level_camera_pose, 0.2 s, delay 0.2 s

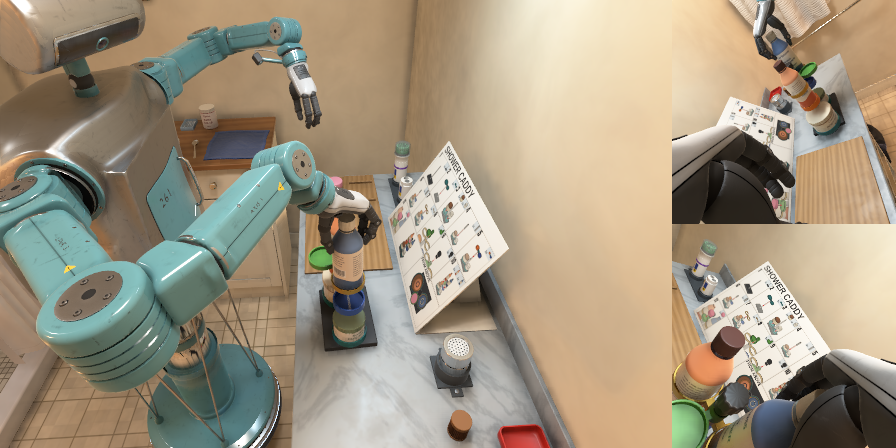R 7 485 523, 1 100 -1, 88 -1 48, 49, tips 15 14 124, 21 78 126, 4 78 125. L -96 466 987, 0 100 0, -54 -1 84, 37, tips 15 -21 125, 21 -73 126, 4 -73 126. Base. Camera 787, -2 65 76, 100 3 0
R502621381501600499588499548049t500500500i500500500m500500500 L476616497500600500446499584037t500500500i500500500m500500500 B500500500

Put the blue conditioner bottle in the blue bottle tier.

R502624381501600499588499548035t500517498i499489498m500493498
